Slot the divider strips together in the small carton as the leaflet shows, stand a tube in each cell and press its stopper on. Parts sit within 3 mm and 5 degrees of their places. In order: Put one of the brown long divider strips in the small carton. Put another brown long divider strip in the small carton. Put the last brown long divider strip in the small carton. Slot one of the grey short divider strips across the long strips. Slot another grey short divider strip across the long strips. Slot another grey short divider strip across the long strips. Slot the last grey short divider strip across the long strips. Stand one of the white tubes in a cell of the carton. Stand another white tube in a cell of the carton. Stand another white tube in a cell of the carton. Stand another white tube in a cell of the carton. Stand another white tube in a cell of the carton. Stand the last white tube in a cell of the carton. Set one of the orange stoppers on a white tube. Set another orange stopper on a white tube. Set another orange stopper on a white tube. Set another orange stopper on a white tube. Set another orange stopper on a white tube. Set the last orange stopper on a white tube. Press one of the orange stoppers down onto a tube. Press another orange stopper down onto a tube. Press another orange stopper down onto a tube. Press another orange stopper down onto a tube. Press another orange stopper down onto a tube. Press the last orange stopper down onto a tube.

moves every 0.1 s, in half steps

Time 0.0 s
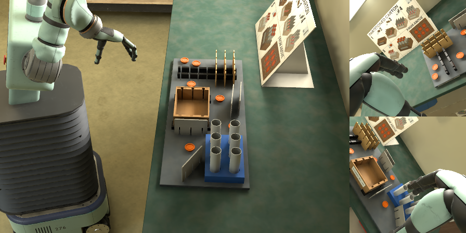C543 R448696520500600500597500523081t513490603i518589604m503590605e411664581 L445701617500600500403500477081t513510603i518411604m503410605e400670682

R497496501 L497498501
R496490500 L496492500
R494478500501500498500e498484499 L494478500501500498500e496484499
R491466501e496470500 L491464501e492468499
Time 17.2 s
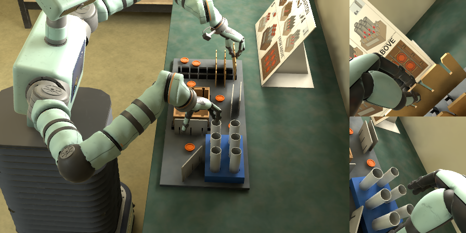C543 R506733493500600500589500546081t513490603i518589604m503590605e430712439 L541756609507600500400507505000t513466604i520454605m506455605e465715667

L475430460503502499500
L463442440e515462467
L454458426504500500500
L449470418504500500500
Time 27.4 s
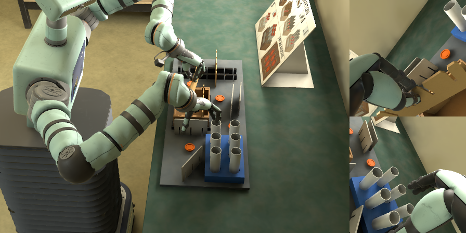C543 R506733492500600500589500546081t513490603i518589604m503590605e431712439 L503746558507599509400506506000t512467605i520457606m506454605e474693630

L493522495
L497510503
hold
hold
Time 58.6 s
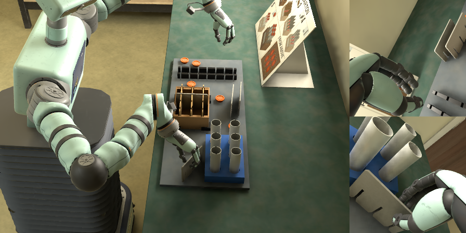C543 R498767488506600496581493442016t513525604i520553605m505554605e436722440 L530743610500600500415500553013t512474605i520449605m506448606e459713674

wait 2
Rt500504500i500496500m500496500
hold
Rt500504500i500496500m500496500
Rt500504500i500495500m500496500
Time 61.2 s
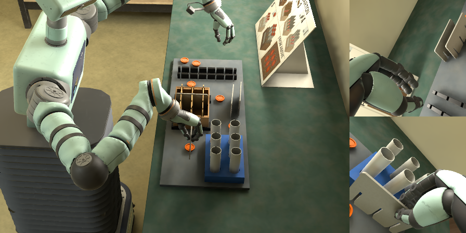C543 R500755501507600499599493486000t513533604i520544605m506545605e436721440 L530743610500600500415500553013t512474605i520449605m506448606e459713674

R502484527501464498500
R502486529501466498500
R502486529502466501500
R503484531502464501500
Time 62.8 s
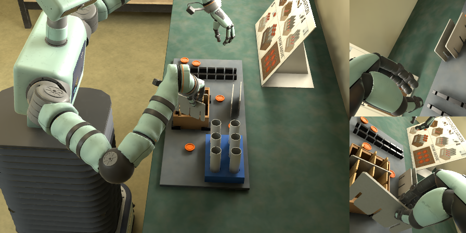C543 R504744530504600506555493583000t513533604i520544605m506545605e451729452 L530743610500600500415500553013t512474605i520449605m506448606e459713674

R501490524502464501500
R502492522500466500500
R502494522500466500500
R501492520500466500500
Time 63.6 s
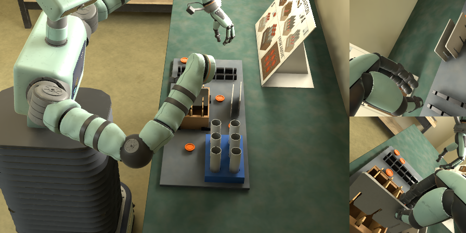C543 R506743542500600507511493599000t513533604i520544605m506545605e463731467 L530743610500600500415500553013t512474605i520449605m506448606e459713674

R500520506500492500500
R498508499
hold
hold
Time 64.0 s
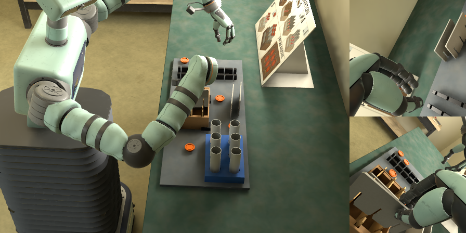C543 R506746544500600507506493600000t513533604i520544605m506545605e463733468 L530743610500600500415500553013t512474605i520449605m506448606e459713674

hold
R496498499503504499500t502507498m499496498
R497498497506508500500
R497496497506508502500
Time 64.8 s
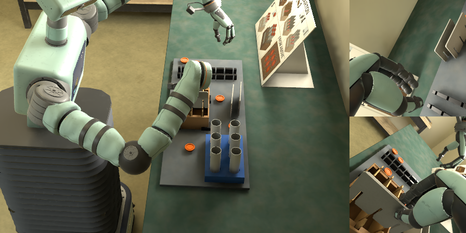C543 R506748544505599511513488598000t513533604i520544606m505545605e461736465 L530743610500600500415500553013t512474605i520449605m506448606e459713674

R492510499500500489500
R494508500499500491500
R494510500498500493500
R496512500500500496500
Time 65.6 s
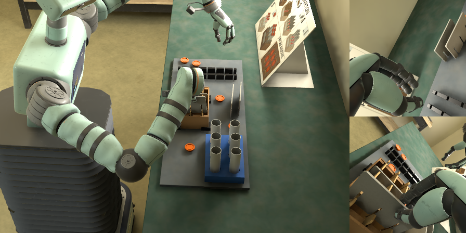C543 R504753544510599511512488599000t513533604i520544606m505545605e458742463 L530743610500600500415500553013t512474605i520449605m506448606e459713674

R504506500499500513500m500498499
R509510499501500513500
R509512499501500513500
R504506500501500509500
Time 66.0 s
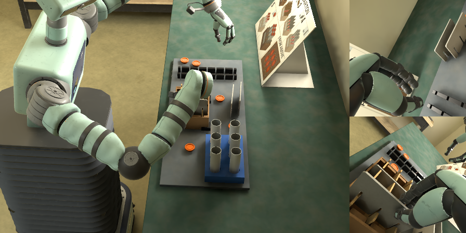C543 R506756544500599511513489598000t514533604i520544606m505545605e460742465 L530743610500600500415500553013t512474605i520449605m506448606e459713674

hold
hold
hold
hold
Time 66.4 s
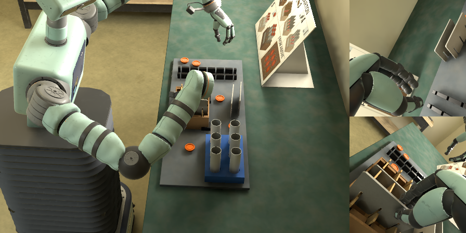C543 R506756544500599511513489598000t514533604i520544606m505545605e460742466 L530743610500600500415500553013t512474605i520449605m506448606e459713674

R498508499500498500500
R499520497
R499530497499496502500
R498534499497496501500
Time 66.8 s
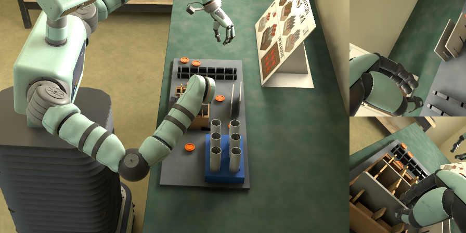C543 R506762544498599511511489599000t514533604i520544606m505545605e459745466 L530743610500600500415500553013t512474605i520449605m506448606e459713674

R498530499497496501500
R499522497
R498512499
hold
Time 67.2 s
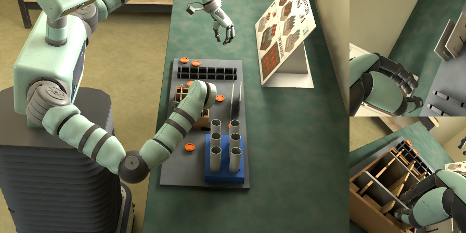C543 R506766543498599510510490599000t514533604i520544606m505545605e459748466 L530743610500600500415500553013t512474605i520449605m506448606e459713674

hold
hold
R498498499t500503499i499498499m500499499 L503500486502496501500
R498496499t499500500i500499500m500499500 L510504469503490503500
Rt500499500i500501500m500501500 L520510443504484506500
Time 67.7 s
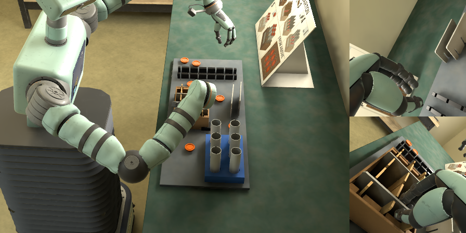C543 R506766544498599510510490599000t513532604i520544606m505545605e459747467 L531743608499600500414499551013t512474605i520449605m506448606e462713671

R499494497t500498500i500502500m500502500 L528516423503478508500
R499482497t501498500i500503500m500503500 L531518411503474508500
R497464497t500497500i500503500m500503500 L531520409505472509500
R500448489500506500500t500497500i500506500m500504500 L532522414505472509500
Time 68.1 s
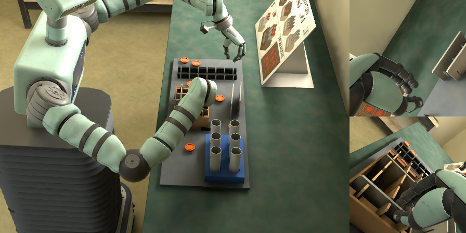C543 R506763543498599510510490599005t513530604i520547606m505548605e459745466 L538749589490599503406490533013t512474605i520449605m506448606e473712652

R504436478498512499500 L530524419503472508500
R511442455496522499500m500503500 L524528428502474507500
R517452434496532500500 L519532441502480505500
R522456421494534500500t500499500 L509534465
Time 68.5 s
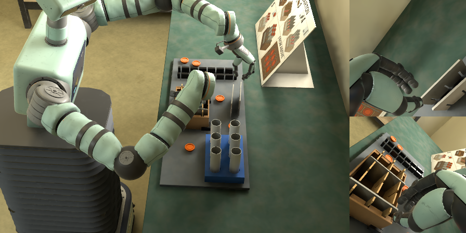C543 R509751533500600508526493596011t513528604i520552606m505552605e457736460 L544755573483598503403482514013t512474605i520448605m506448606e479713631

R525456413494534500500 L503528486501496498500
R525458413494534500500 L498516499
R525460415493534502500
R524468421493534502500
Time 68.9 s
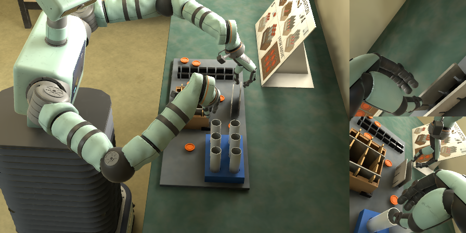C543 R515742513500600503550497586012t513527604i520552606m505552605e451728452 L545760571483598503402483512013t512474605i520448605m506448606e480715629

R520480433496532500500
R512500458496522500500
R506516479496512500500
R500514494498506499500
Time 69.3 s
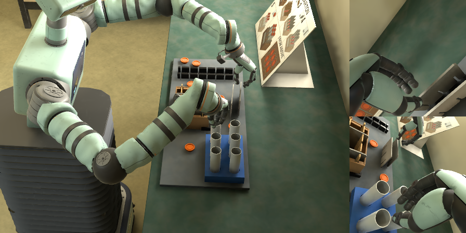C543 R519742502500600500565500576012t513527604i520552606m505552605e448726449 L545760571483599503402483512013t512474605i520448605m506448606e480715629

R497502501
hold
hold
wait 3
R499496504
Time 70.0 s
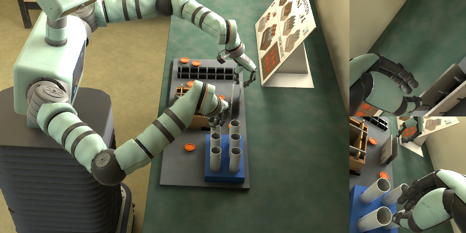C543 R519743502500600500565500576012t513527604i520552606m505552605e447726448 L545760571483599503402483512013t512474605i520448605m506448606e480715630

L497496503
R497496503
hold
hold
L499508504497498501500
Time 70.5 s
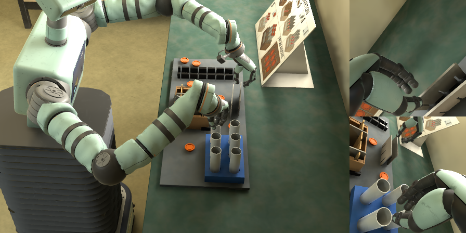C543 R519743503500600500565500576012t513527604i520552606m505552605e447726448 L545760571483599503402483512013t512474605i520448605m506448606e480715630

L500518504
L500520504
L499522504
L499520502
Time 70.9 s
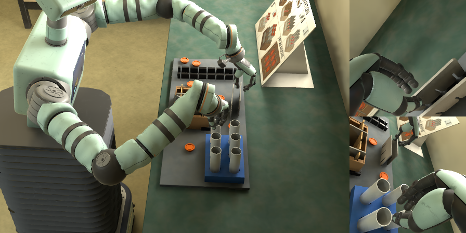C543 R519743503500600500565500576012t513527604i520552606m505552605e447726448 L545765571482598502402482512013t512474605i520448605m506448606e480718630

L499516502
L497508501
hold
hold
Lt500496500i500503500m500504500
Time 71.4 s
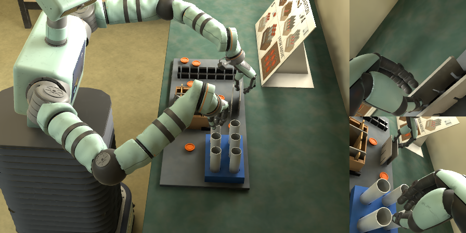C543 R519743503500600500565500576012t513527604i520552606m505552605e447726448 L545767571483598502402482512013t512474605i520449605m506448606e480720630

Lt500494500i500505500m500506500
Lt500494500i500505500m500506500
Lt500494500i499506500m499507500
L497494501t500494500i499506500
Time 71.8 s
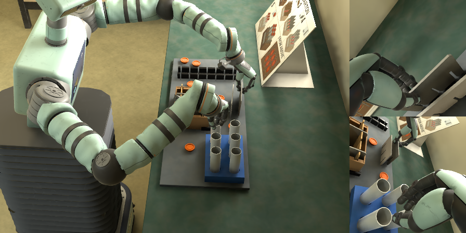C543 R519743503500600500565500576012t513527604i520552606m505552605e447726448 L546767571483598502402482512002t512468605i520454606m506454606e480720630

L502482501t501496498i499502499m500503498
L506466502t501491496i499503498m500503497
L508450501t501491496i499503497m500503497
L508438501500502500500t501488496i500503498m499506498
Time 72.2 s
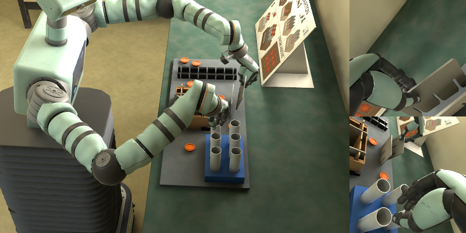C543 R519743503500600500565500576012t513527604i520552606m505552605e447726448 L548759571482598502402482512000t512467604i520456606m506455605e480717628

L502430501501514498500t501489497i499504498
L497424501500528496500
L489428500498532495500e496472505
L482436497498534495500
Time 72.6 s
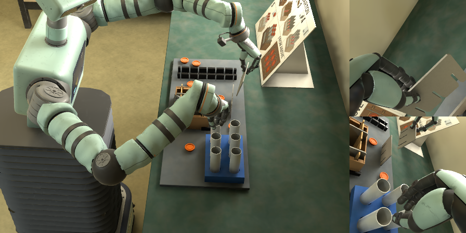C543 R519743503500600500565500576012t513527604i520552606m505552605e447726448 L547744570486599504406485532000t512466605i520455606m505455606e479710628

L475454492498534495500
L469472490496534494500
L464484488495534496500
L458492486497534497500
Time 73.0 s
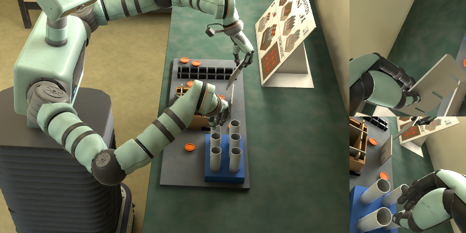C543 R519743503500600500565500576012t513527604i520552606m505552605e447726448 L540739568492600505418490556000t512466605i520455606m505455606e478709633

L455496484495534496500
L453498482495536496500
L453496484497536497500
L453498484496536499500
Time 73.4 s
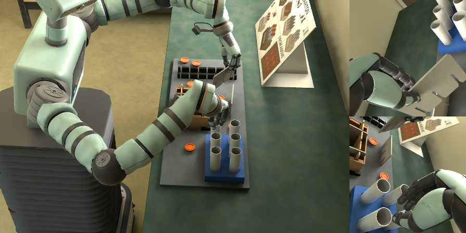C543 R519743503500600500565500576012t513527604i520552606m505552605e447726448 L531739564497600504436495576000t512466605i520455606m505455606e478712638

L453498482494536498500
L453498482494534498500
L453498484494534498500
L453498484494536500500
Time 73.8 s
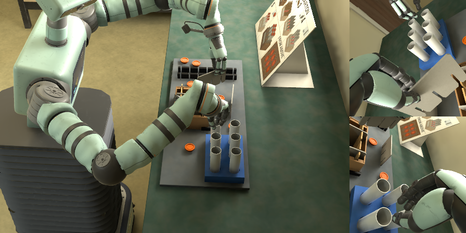C543 R519743503500600500565500576012t513527604i520552606m505552605e447726448 L521739559500600501458499591000t512466605i520455606m505455606e478716641

L453498482494536500500
L453498482496536500500
L456500485496534500500
L462504487494534500500
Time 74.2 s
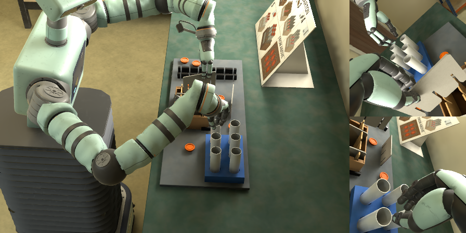C543 R519743503500600500565500576012t513527604i520552606m505552605e447726448 L511739555500600497484503599000t512466605i520455606m505455606e478720641

L466512489494534500500
L469520490496530500500t500491497i499506498
L481528495496522500500
L492530499498514499500
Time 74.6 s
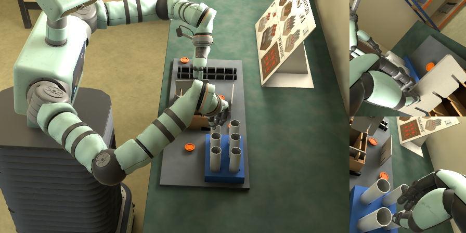C543 R519743503500600500565500576012t513527604i520552606m505552605e447726448 L507744553500600493503507600000t512466605i520455606m505455606e479726640

L496518500500506500500
L497504501
hold
hold
L499496502496500505500
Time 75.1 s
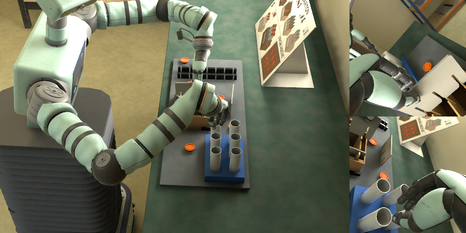C543 R519743503500600500565500576012t513527604i520552606m505552605e447726448 L506746553499600493506507600000t512466605i520455606m505455606e479728640

L499498502493500508500
L497504503496500500500
L494508504497500492500
L493508502497500490500
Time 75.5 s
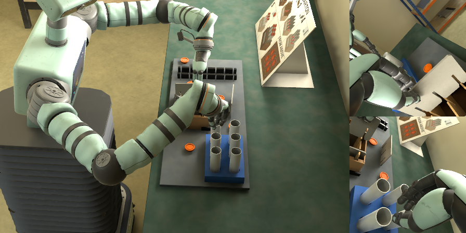C543 R519743503500600500565500576012t513527604i520552606m505552605e447726448 L506748553499599489506511599000t512466605i520455606m505455606e478730641

L493510502499500491500
L493510502499500491500
L493510502499500491500
L495512502
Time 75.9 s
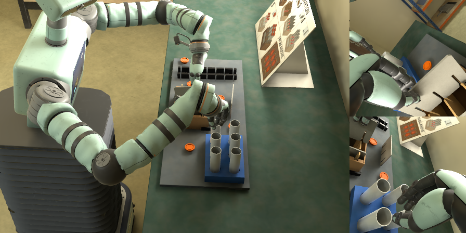C543 R519743503500600500565500576012t513527604i520552606m505552605e447726448 L505751553506599489507511599000t512466605i520455606m505455606e477733643

L495514502501500498500
L493508502
L491502501
L496504500500500506500
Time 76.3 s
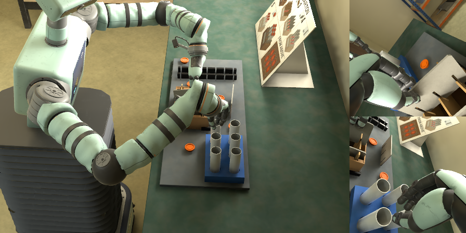C543 R519743503500600500565500576012t513527604i520552606m505552605e447726448 L504753553507599489507510599000t512466605i520455606m505455606e477734644

L504508501501500513500
L510510502500500515500
L508512501501500513500
L504506501
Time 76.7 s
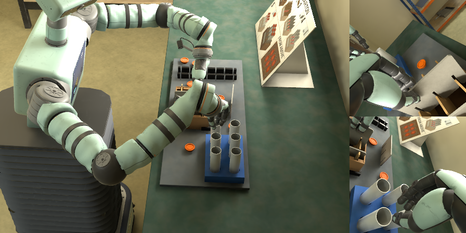C543 R519743503500600500565500576012t513527604i520552606m505552605e447726448 L506755553498599490506510599000t512466605i520455606m505455606e478735641

L499500502499500502500
hold
hold
L497508501
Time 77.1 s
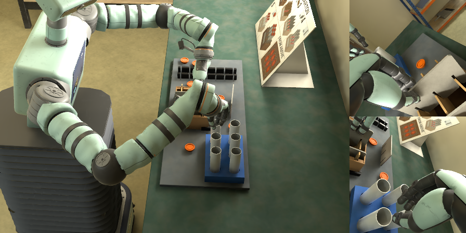C543 R519743503500600500565500576012t513527604i520552606m505552605e447726448 L506756553495599490506511599000t512466605i520455606m505455606e478736641

L499520502
L499528502
L499532502
L499530502502498501500
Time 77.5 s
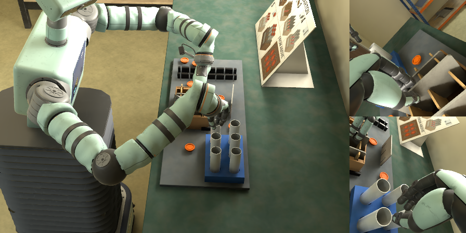C543 R519743503500600500565500576012t513527604i520552606m505552605e447726448 L506762553495599490506511599000t512466605i520455606m505455606e477740641

L497524501
L497512501
hold
hold
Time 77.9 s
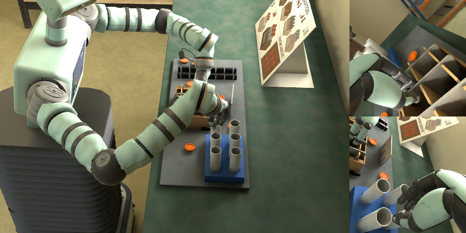C543 R519743503500600500565500576012t513527604i520552606m505552605e447726448 L506766553495599491505510599000t512467605i520455606m505455606e477742641

Lt500495499i499503499m500503499
L499496502t501500500i500501500m500501500
Lt500501500i500499500m500499500
L497494501t500501500i500498500m500498500
L497482501t500502500i500497500m500497500
L497466501t500502500i500497500m500497500
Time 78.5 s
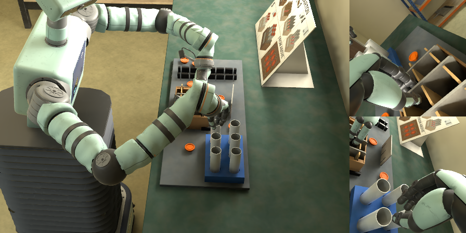C543 R519743503500600500565500576012t513527604i520552606m505552605e447726448 L506766553495599491505510599003t512469605i520454606m505454607e477741641

L497448501501490498500t500507499i500492499m500492499
L499438504501478498500i500494499m500494499
L504442506498470499500
L512450509498468499500t500502500
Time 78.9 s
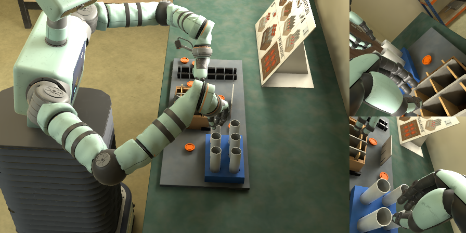C543 R519743503500600500565500576012t513527604i520552606m505552605e447726448 L507753553497599490491510599016t512475604i520447605m505447606e477733643

L515464510500466500500
L519478512500466500500
L522488515501466498500
L526490517501466498500
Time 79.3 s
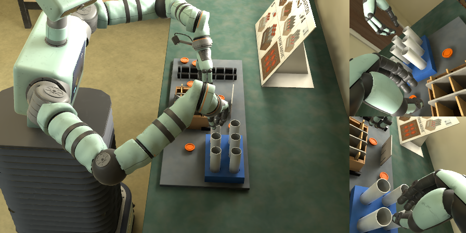C543 R519743503500600500565500576012t513527604i520552606m505552605e447726448 L511748555500599490468510594017t512476605i520446605m505446606e477727646

L529494518501466498500
L531496519501466498500
L531496519501466498500
L531496519503464499500
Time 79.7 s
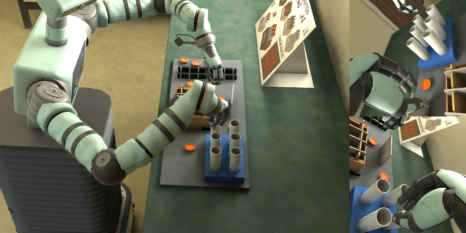C543 R519743503500600500565500576012t513527604i520552606m505552605e447726448 L520748559503600491442509581017t512475605i520446605m505446606e476724648

L531496519502464501500
L532496517500466500500
L533498519501466498500
L531498519501466498500
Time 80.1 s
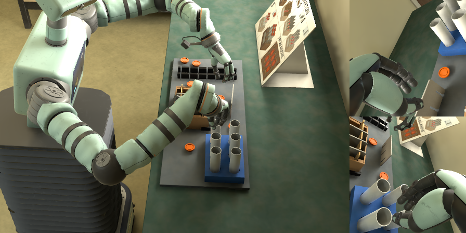C543 R519743503500600500565500576012t513527604i520552606m505552605e447726448 L528748563505600493422508562017t512475605i520446605m505446606e476721647

L528498515501466498500
L526502515503466499500
L525506514503466499500
L521512512501466498500
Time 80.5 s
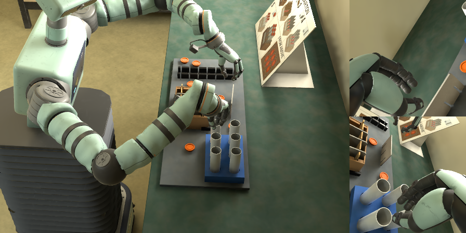C543 R519743503500600500565500576012t513527604i520552606m505552605e447726448 L534749566507600496409508540017t512475605i520446605m505446606e477718644

L515526510500466500500
L512538509502468501500
L507540505503476499500
L499532502501484498500
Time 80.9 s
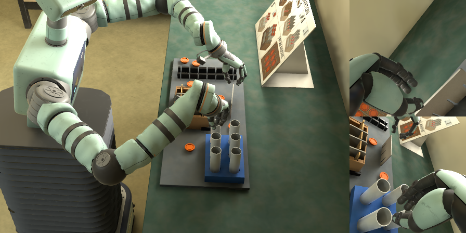C543 R519743503500600500565500576012t513527604i520552606m505552605e447726448 L538757568507600499402507518017t512475605i520446605m505446606e478720640

L497516501
hold
hold
hold
